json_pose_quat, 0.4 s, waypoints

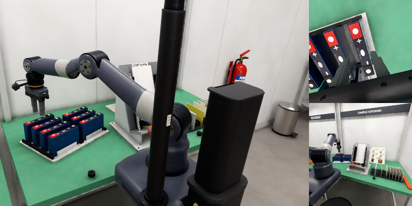R 659 300 149, -1 1 -100, 94 34 -1, 44. Base. Camera -506 548 704, 71 -58 -40, -60 -80 8
{"arm": {"position": [0.659, 0.300, 0.149], "rotation": [0.006, -0.573, -0.820, -0.001], "gripper": 0.044}, "base": [0.000, 0.000, 0.000]}

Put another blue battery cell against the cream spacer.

{"arm": {"position": [0.662, 0.303, 0.148], "rotation": [-0.001, -0.567, -0.824, 0.000]}}
